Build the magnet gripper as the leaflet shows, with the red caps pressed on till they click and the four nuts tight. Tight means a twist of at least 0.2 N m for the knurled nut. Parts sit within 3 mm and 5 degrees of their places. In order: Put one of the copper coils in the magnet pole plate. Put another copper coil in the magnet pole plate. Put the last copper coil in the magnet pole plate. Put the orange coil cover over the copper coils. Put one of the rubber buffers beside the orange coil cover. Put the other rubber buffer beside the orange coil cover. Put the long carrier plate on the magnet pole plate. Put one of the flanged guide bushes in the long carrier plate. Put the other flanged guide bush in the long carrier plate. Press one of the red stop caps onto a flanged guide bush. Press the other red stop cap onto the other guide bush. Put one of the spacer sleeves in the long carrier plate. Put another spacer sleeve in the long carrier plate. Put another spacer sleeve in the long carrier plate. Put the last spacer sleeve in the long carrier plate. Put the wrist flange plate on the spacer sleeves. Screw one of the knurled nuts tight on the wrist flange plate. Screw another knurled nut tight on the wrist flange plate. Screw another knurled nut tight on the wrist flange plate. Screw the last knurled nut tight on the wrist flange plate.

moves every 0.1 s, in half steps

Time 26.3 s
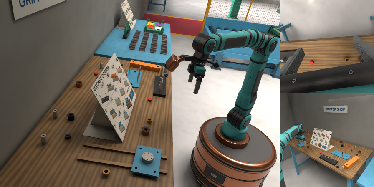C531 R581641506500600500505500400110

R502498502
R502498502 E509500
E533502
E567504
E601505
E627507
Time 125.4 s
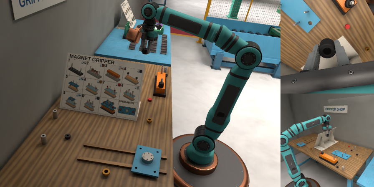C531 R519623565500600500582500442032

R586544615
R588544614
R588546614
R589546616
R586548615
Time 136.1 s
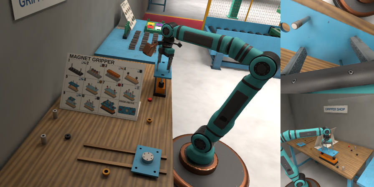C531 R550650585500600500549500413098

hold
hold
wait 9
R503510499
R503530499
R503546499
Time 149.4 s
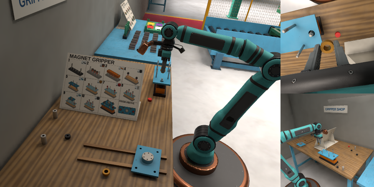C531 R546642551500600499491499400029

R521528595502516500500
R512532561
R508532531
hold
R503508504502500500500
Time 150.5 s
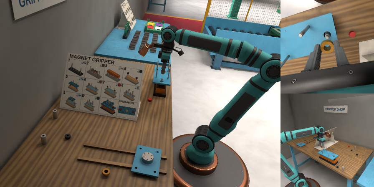C531 R548651561500600500486500401029

R504556499
R504544499
R502538500
R502538500
R502538500
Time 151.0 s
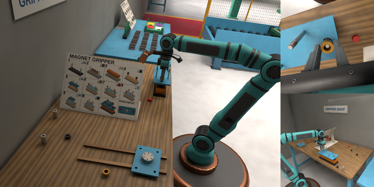C531 R548661561500600500486500401029

R502530500
hold
hold
hold
R502500500500500500519
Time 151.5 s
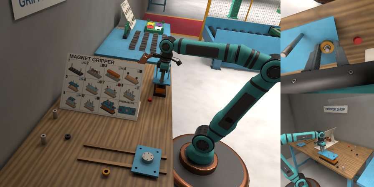C531 R548665561500600500486500401029

hold
hold
hold
R502486500
R499464496
R493438481
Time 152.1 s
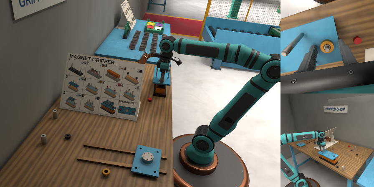C531 R548663561500600500486500401048

R483416456
R474410429
R466412406
R460422391
R456434381498498500500
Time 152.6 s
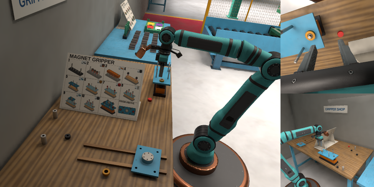C531 R542647547500600501486501401048

R456446375
R455460371
R454474367498498500500
R451488365
R452502365498496500500
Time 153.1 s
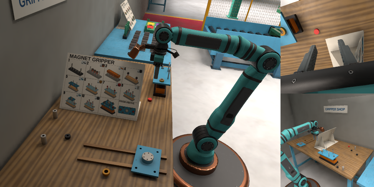C531 R533639521500600501487501401048

R452514365
R453524365
R454532366498498500500
R455536368498498500500
R455540368
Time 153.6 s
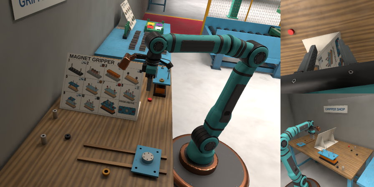C531 R523644494500600501489501401048

R456542370498498500500
R454542370498498500500
R454542370
R453540368498498500500
R453538368
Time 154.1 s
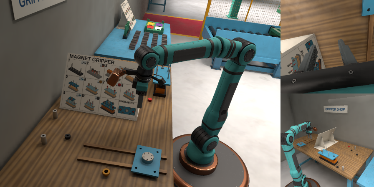C531 R513652467500600501491501400048

R453536368498498500500
R454536368
R454536370498498500500
R453536370
R451534370498498500500
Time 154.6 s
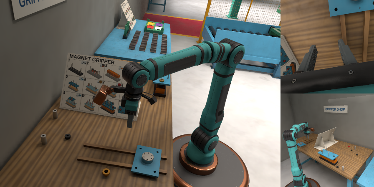C531 R503659440500600501492501400048

R451536369498498500500
R454536371
R453538373498498500500
R453538373498496500500
R456538379
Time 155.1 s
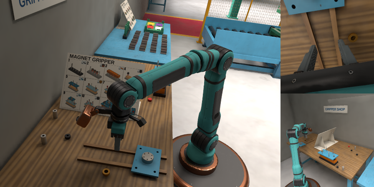C531 R493667414500600501494501400048

R461534392
R471532419498498500500
R481532451
R491528478
hold
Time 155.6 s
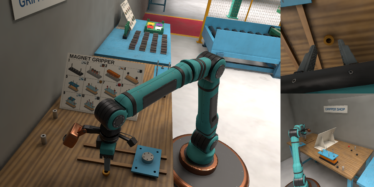C531 R487675398501600501495501400048

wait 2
R502498502
hold
R502500502
R498514502
R492532502
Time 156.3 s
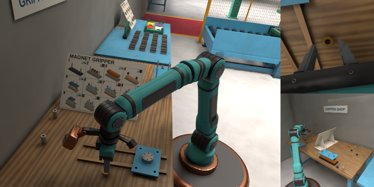C531 R487676397500600500495500400048

R492544502
R494546502
R498538502
R500528502
R500518502
